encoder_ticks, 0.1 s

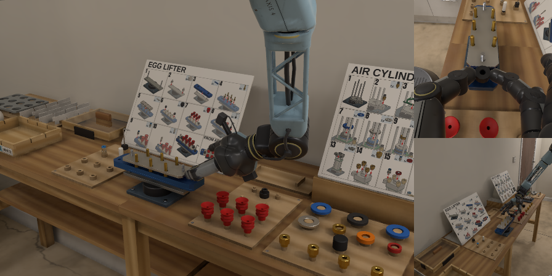R joints 59 97 33 77 5 53 -50, 601 -136 885, 4 85 -52, 100 -5 0, 19, tips 0 -23 175, 30 95 176, 0 20 177, -30 95 176. Torso joints 867. Base. Camera -279 -722 1381, 79 50 -36, 53 -85 -1
2722,3150,2426,2925,2102,2653,1481,19,0,-23,175,30,95,176,0,20,177,-30,95,176,867,0,0,2048

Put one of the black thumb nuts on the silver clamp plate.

2723,3151,2425,2925,2101,2653,1480,5,0,-18,174,30,95,176,0,11,175,-30,94,176,867,0,0,2048
